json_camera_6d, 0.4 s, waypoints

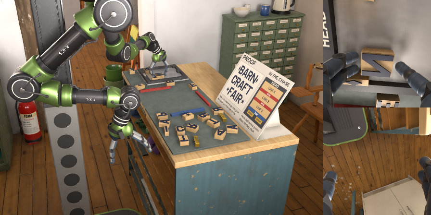R -118 175 1344, 27 83 49, 94 -33 3, 126, tips 0 -75 146, 12 74 147, -12 74 147. L -15 -206 2179, 0 89 46, 95 -15 29, 58, tips 0 38 145, 12 -37 147, -12 -37 147. Base. Camera 876, -1 -89 -47
{"right": {"position": [-0.118, 0.175, 1.344], "rotation": [-0.190, -0.455, 0.870, 0.944, -0.329, 0.033], "gripper": 0.126, "thumb": [0.000, -0.075, 0.146], "index": [0.012, 0.074, 0.147], "middle": [-0.012, 0.074, 0.147]}, "left": {"position": [-0.015, -0.206, 2.179], "rotation": [-0.323, -0.434, 0.841, 0.946, -0.151, 0.286], "gripper": 0.058, "thumb": [0.000, 0.038, 0.145], "index": [0.012, -0.037, 0.147], "middle": [-0.012, -0.037, 0.147]}, "base": [0.000, 0.000, 0.000]}

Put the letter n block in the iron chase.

{"right": {"position": [-0.118, 0.175, 1.344], "rotation": [-0.190, -0.457, 0.869, 0.944, -0.329, 0.033], "gripper": 0.126, "thumb": [0.000, -0.075, 0.146], "index": [0.012, 0.074, 0.147], "middle": [-0.012, 0.074, 0.147]}, "left": {"position": [-0.015, -0.205, 2.179], "rotation": [-0.323, -0.435, 0.841, 0.946, -0.151, 0.285], "gripper": 0.049, "thumb": [0.000, 0.033, 0.145], "index": [0.012, -0.032, 0.147], "middle": [-0.012, -0.032, 0.147]}, "base": [0.000, 0.000, 0.000]}
